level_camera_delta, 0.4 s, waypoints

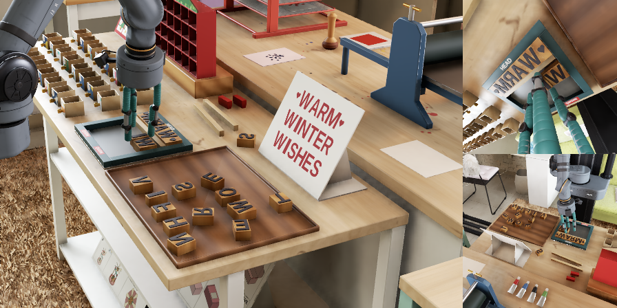R -204 723 1593, -9 98 19, 44 21 -87, 47. Base. Camera 766, 1 44 90, 100 -1 0

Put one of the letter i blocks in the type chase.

R500502499500500500495
